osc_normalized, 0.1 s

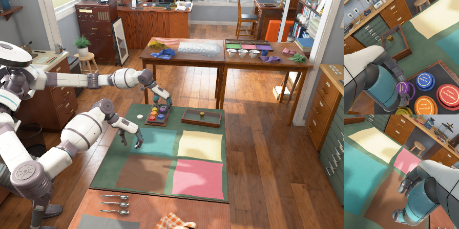R 724 -294 934, 0 0 -100, 95 -33 0, 43, tips 21 26 154, 30 90 154, 6 90 154. L 957 138 862, 0 0 -100, -94 33 0, 30, tips 21 -30 153, 29 -80 155, 5 -81 155. Base. Camera 741 -1430 1849, 15 82 -55, 98 -18 0

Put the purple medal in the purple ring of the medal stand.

[0.000, 0.000, 0.000, 0.000, 0.000, 0.000, 0.27, 0.000, 0.000, 0.000, 0.000, 0.000, 0.000, 0.000, 0.000, 0.000, 0.002, 0.002, -0.006, 0.000, 0.000, 0.000, 0.75, 0.000, 0.000, 0.000, 0.000, 0.000, 0.000, 0.000, 0.000, 0.000, 0.000, 0.000, 0.000]
